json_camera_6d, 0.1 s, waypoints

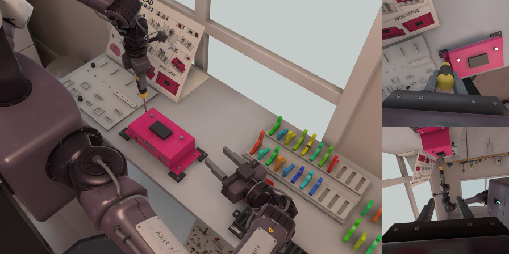R 71 79 971, -62 -57 54, -78 45 -43, 50. L -160 -147 1206, 1 63 77, 41 71 -58, 31. Base. Camera 1038, 0 -63 -77
{"right": {"position": [0.071, 0.079, 0.971], "rotation": [0.002, 0.687, 0.726, -0.781, 0.455, -0.428], "gripper": 0.050}, "left": {"position": [-0.160, -0.147, 1.206], "rotation": [0.912, -0.321, 0.255, 0.410, 0.705, -0.578], "gripper": 0.031}, "base": [0.000, 0.000, 0.000]}

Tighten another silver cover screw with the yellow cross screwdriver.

{"right": {"position": [0.070, 0.079, 0.971], "rotation": [-0.002, 0.693, 0.721, -0.784, 0.447, -0.431], "gripper": 0.050}, "left": {"position": [-0.161, -0.147, 1.205], "rotation": [0.766, -0.500, 0.404, 0.643, 0.593, -0.485], "gripper": 0.000}, "base": [0.000, 0.001, 0.000]}
